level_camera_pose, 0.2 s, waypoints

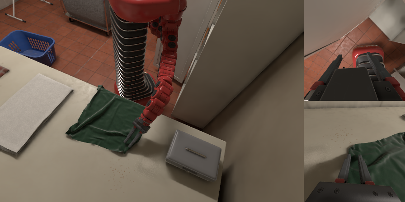R -23 825 250, -52 62 -59, -75 1 66, 22. L 335 1053 1437, 0 100 0, 38 0 -92, 80. Camera 1750, 10 84 53, 99 -12 0
R494706313448562441425501566022 L584763609500600500538500408080

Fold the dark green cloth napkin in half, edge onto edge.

R494707313
